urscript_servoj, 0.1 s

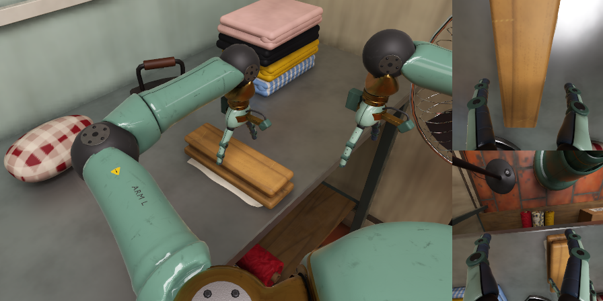R joints 113 34 -80 107 105 -103 -57, 393 -68 125, 0 0 -100, -67 74 0, 83, tips 0 -50 96, 0 49 97. L joints 107 40 -85 94 95 -99 10, 461 135 77, 0 0 -100, -72 70 0, 83, tips 0 50 96, 0 -50 97. Torso joints 199. Camera -78 164 531, 76 -1 -65, -2 -100 -1
servoj([1.9758, 0.5892, -1.3981, 1.8589, 1.8249, -1.7896, -0.9934]) # right
rq_move(0) # right
set_thumb([0.000, -0.050, 0.096]) # right
set_index([0.000, 0.049, 0.097]) # right
servoj([1.8756, 0.6925, -1.4788, 1.6355, 1.6653, -1.7264, 0.1807]) # left
rq_move(0) # left
set_thumb([0.000, 0.050, 0.096]) # left
set_index([0.000, -0.050, 0.097]) # left
set_torso([0.199])

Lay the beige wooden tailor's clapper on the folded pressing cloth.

set_thumb([0.000, -0.050, 0.097]) # right
servoj([1.9324, 0.7443, -1.4314, 1.7463, 1.7385, -1.7969, 0.2564]) # left
